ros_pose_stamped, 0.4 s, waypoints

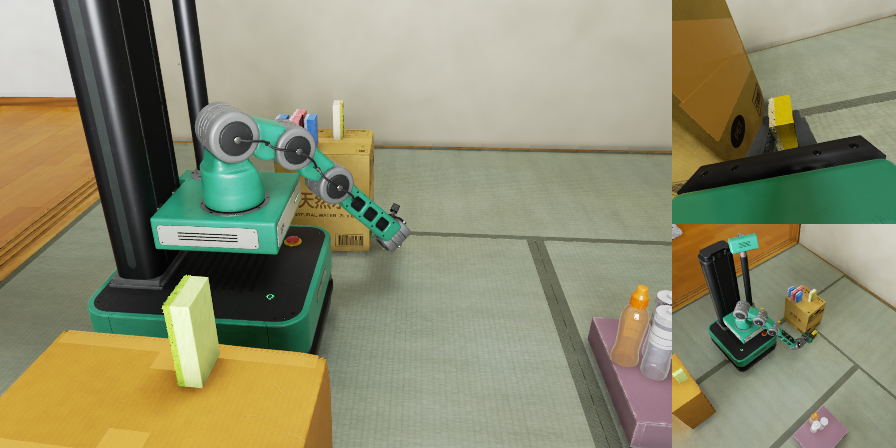R 399 583 72, -3 93 -37, 100 3 0, 29. Camera 472 -1168 995, -13 88 -46, 99 13 -3
pose: {position: {x: 0.3986, y: 0.5835, z: 0.0717}, orientation: {x: -0.576, y: -0.595, z: -0.388, w: 0.404}}
gripper: {position: 0.0293}

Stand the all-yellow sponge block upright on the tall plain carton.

pose: {position: {x: 0.4010, y: 0.5536, z: 0.1225}, orientation: {x: -0.579, y: -0.593, z: -0.390, w: 0.402}}
gripper: {position: 0.0274}
